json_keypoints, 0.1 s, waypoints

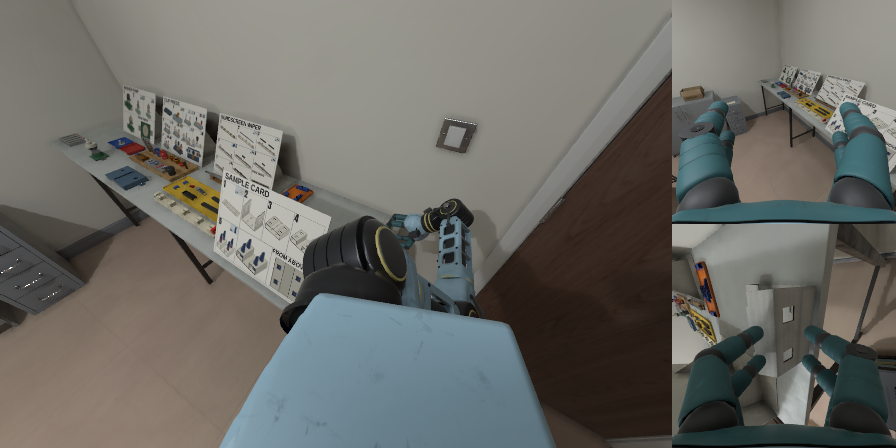R -33 -636 81, 62 -27 -73, -67 29 -68, 41, tips 19 -29 131, 19 29 131, -19 29 131, -19 -29 131. L 453 140 517, 62 -78 -7, -78 -62 -6, 112, tips 19 66 131, 19 -66 131, -19 -66 131, -19 66 131. Base. Head -80 44. Camera 64 -81 641, 13 -71 -70, -98 -18 0
{"right": {"points": [-107.9, -603.1, 168.9, -12.5, -644.7, 101.9, -53.7, -626.9, 60.2], "thumb": [18.6, -28.8, 131.1], "index": [18.6, 28.8, 131.0], "middle": [-18.6, 29.0, 130.9], "ring": [-18.6, -29.4, 131.4]}, "left": {"points": [377.9, 233.9, 525.8, 401.3, 99.6, 512.9, 504.3, 181.4, 521.1], "thumb": [18.6, 66.1, 131.1], "index": [18.6, -66.1, 131.0], "middle": [-18.6, -66.1, 131.0], "ring": [-18.6, 66.1, 131.0]}, "base": [0.0, 0.0, 0.000], "head": [-1.394, 0.769]}

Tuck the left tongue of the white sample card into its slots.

{"right": {"points": [-101.0, -605.9, 164.5, -5.4, -647.6, 97.6, -46.8, -629.7, 55.7], "thumb": [18.6, -28.5, 130.3], "index": [18.6, 29.3, 130.2], "middle": [-18.6, 29.4, 130.7], "ring": [-18.6, -28.6, 130.4]}, "left": {"points": [377.1, 232.8, 525.4, 401.8, 98.8, 513.0, 504.0, 181.5, 521.0], "thumb": [18.6, 66.1, 131.0], "ring": [-18.6, 66.2, 131.0]}, "base": [-0.4, 0.2, 0.000], "head": [-1.381, 0.767]}
